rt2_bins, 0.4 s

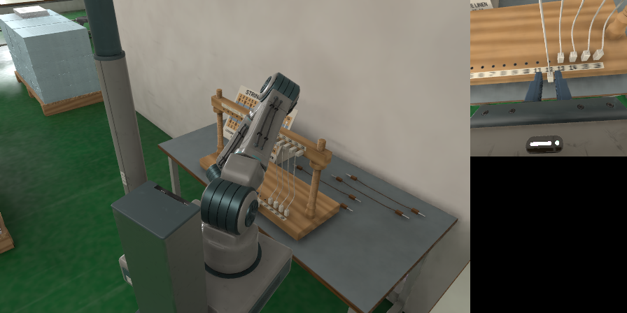R 451 190 130, 70 -17 -69, -24 -97 0, 20. Base. Camera -417 -374 977, 67 50 -55, 60 -80 0

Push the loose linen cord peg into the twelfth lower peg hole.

0 124 129 96 120 95 129 209 128 128 128
